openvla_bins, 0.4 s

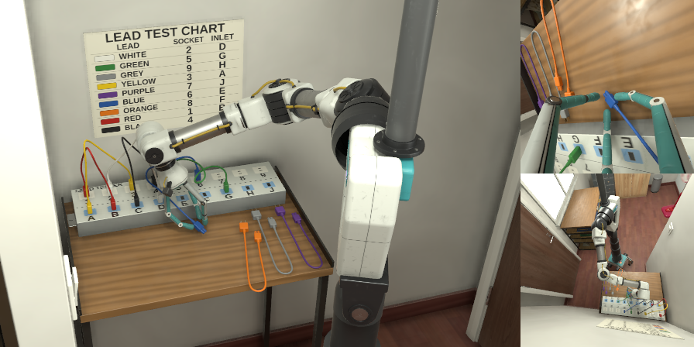R -175 134 2059, 38 77 51, -78 -3 62, 33, tips 0 -23 199, 19 12 199, -19 11 199. Base. Camera 2116, 3 -83 -56

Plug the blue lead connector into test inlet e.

127 131 130 128 129 128 49 128 128 128 128 128 128 128 128 128 128 128 128
